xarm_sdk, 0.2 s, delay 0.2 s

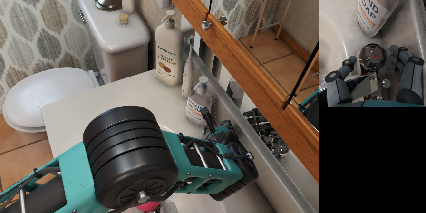R 165 -611 59, 59 -31 -75, -7 -94 33, 62, tips 0 -39 122, 19 38 123, 0 38 123, -19 38 123. Camera -190 -292 779, 56 -25 -79, -41 -91 1
arm.set_servo_cartesian([165.4, -611.3, 58.6, 156.0, -34.9, 10.2])
arm.set_gripper_position(501)
arm.move_thumb(0.0, -39.3, 121.8)
arm.move_index(19.3, 38.0, 123.1)
arm.move_middle(0.0, 37.9, 123.1)
arm.move_ring(-19.3, 37.9, 123.1)

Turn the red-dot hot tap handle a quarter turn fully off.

arm.set_servo_cartesian([165.4, -610.9, 58.7, 155.9, -34.9, 10.3])
arm.set_gripper_position(426)
arm.move_thumb(0.0, -34.3, 121.8)
arm.move_index(19.3, 32.9, 123.1)
arm.move_middle(0.0, 32.9, 123.1)
arm.move_ring(-19.3, 32.9, 123.1)
